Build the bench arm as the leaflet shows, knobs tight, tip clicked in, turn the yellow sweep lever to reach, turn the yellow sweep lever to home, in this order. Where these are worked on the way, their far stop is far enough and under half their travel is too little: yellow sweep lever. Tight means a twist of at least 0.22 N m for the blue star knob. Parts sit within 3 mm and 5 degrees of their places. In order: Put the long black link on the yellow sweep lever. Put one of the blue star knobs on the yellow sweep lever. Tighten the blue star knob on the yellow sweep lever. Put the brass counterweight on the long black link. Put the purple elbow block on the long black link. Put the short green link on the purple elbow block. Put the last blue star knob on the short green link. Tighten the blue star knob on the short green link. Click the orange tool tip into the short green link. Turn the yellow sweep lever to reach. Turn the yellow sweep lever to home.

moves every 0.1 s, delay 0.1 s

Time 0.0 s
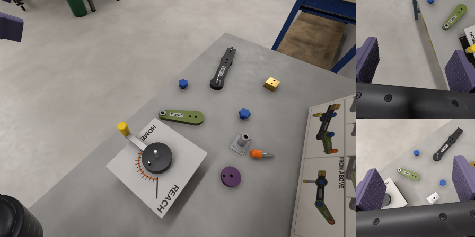C556 R532499308471555578592495538094e588533236 L431532330562563547546520413094e346548270 E538557

hold
R500498500 L500499500
R500495500e500495500 L500495500e500495500
R500490500e500489500 L500489500e500489500
R500484500e501484500 L500484500e500483500
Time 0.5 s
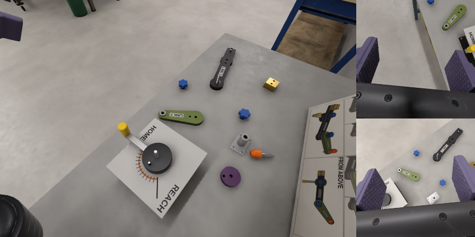C556 R532499308471555578592495538094e588533236 L431532330562563547546520413094e346548270 E538557

R500480500e500480500 L500480500e500480500
R500476500e499477500 L500476500e501477501
R500474500e498475500 L500474500e501477502
R500473500e498475500 L500474500e501477502
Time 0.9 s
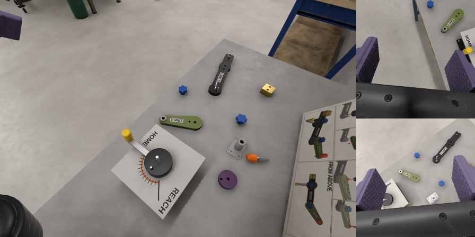C556 R532497308471555578592495538094e588534236 L431530330562562547546520413094e346549271 E538557

R500477500e499477500 L500477500e500478501
R500479500e500479500 L500479500e500479500
R500480500e501480500 L500480500e500479499
R500480500e500480500 L500480500e500479500
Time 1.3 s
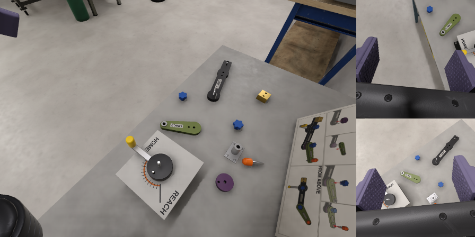C556 R532497308471555578592495538094e587532236 L431530330562563547546520413094e346547271 E538557

R500480500e500480500 L500480500e500479500
R500480500e501480500 L500480500e500480500
R500479500e501479500 L500479500e500479500
R500478500e500478500 L500478500e500478500
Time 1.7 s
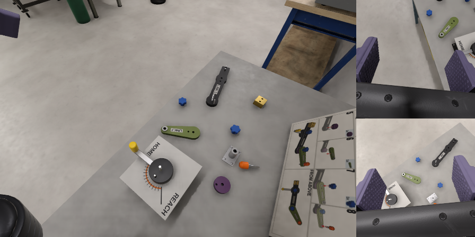C556 R532497308471555578592495538094e587533236 L431531330562563547546520413094e346549271 E538557

R500478500e500478500 L500478500e500478500
R500478500e500478500 L500478500e500478500
R500478500e500478500 L500478500e500478500
R500478500e500478500 L500478500e500478500
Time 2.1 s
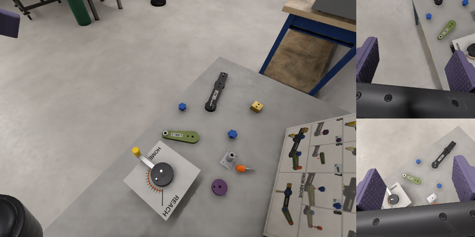C556 R532497308471555578592495538094e587532236 L431531330562563547546520413094e346547271 E538557

R500478500e500478500 L500478500e500477500
R500478500e500478500 L500478500e500478499
R500479500e500479500 L500479500e500479500
R500479500e500479500 L500479500e500479500
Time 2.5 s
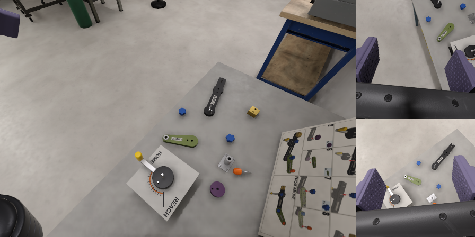C556 R532497308471555578592495538094e587532236 L431530330562563547546520413094e346547271 E538557

R500480500e501480500 L500480500e500479500
R500483500e502482500 L500483500e499480498
R500488500e503486500 L500488500e499484497
R500494500 L500494500
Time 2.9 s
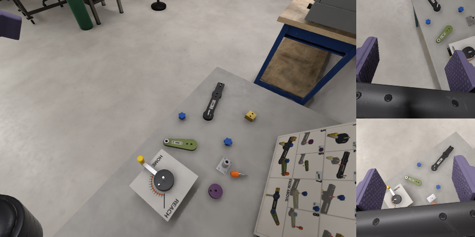C556 R532499308471555578592495538094e588533236 L431532330562563547546520413094e346548270 E538557

hold
hold
hold
hold
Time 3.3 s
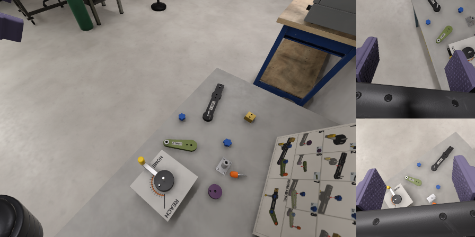C556 R532499308471555578592495538094e588533236 L431532330562563547546520413094e346548270 E538557

hold
R500498500 L500498500
R500495500e500495500 L500495500e500495500
R500490500e500490500 L500490500e500489499
R500485500e501484500 L500484500e500484499
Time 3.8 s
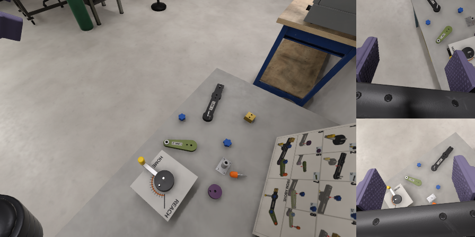C556 R532499308471555578592495538094e588533236 L431532330562563547546520413094e346548270 E538557

R500480500e500480500 L500480500e500480500
R500475500e499476500 L500475500e500477501
R500472500e498473500 L500472500e501476503
R500473500e498474500 L500473500e501476502
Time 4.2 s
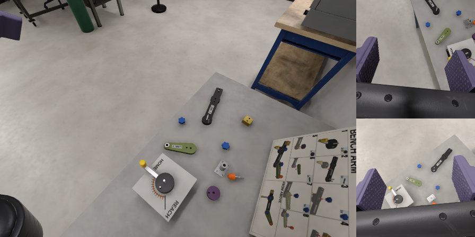C556 R532498308471555578592495538094e588532236 L431531330562562547546520413094e346548271 E538557

R500478500e500478500 L500478500e500478500
R500478500e500479500 L500478500e500478500
R500479500e500479500 L500479500e500478500
R500479500e500479500 L500479500e500479500
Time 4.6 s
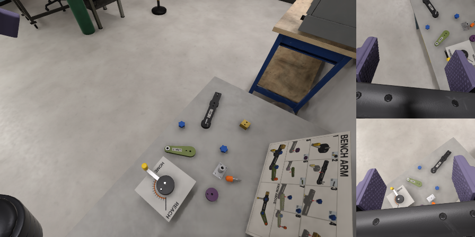C556 R532497308471555578592495538094e587532236 L431530330562563547546520413094e346547271 E538557

R500480500e501479500 L500480500e500479500
R500476500e500477500 L500477500e500477500
R500476500e500476500 L500476500e500476500
R500476500e500476500 L500476500e500476500
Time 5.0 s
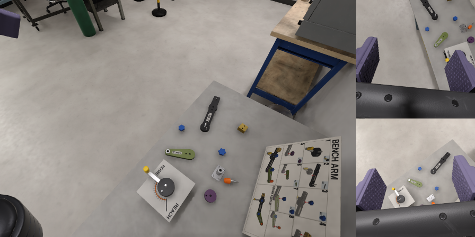C556 R532497308471555578592495538094e587532236 L431530330562562547546520413094e346547271 E538557

R500478500e500478500 L500478500e500477500
R500478500e500478500 L500478500e500478500
R500479500e500479500 L500479500e500478500
R500478500e500478500 L500478500e500478500
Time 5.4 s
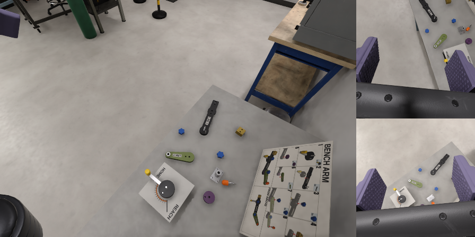C556 R532497308471555578592495538094e587532236 L431531330562563547546520413094e346547271 E538557

R500478500e500478500 L500478500e500478500
R500478500e500478500 L500478500e500478500
R500478500e500478500 L500478500e500478500
R500479500e500478500 L500479500e500478500
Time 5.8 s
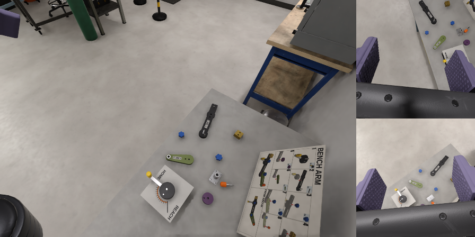C556 R532497308471555578592495538094e587532236 L431531330562563547546520413094e346547271 E538557

R500481500e501480500 L500481500e499479499
R500485500e503483500 L500485500e499481497
R500490500e502489500 L500490500e499488498
hold
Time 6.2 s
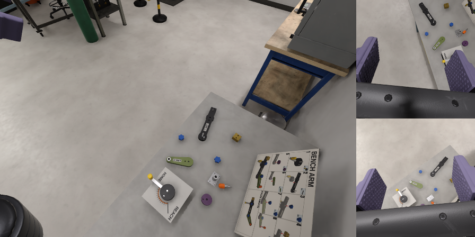C556 R532499308471555578592495538094e588534236 L431533330562562547546520413094e345548270 E538557

hold
hold
hold
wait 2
B501500505
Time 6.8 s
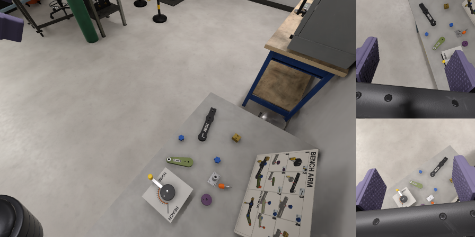C556 R532499308471555578592495538094e588533236 L431532330562562547546520413094e345548270 E538557

B503500513
B506500523
B508500533
B510500543
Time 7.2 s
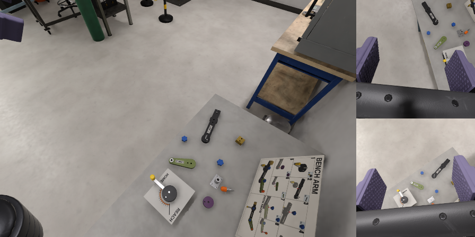C556 R532499308471555578592495538094e588533234 L431532330562562547546520413094e346548272 E538557

B512499551
B514498558
B516498565
B518497571
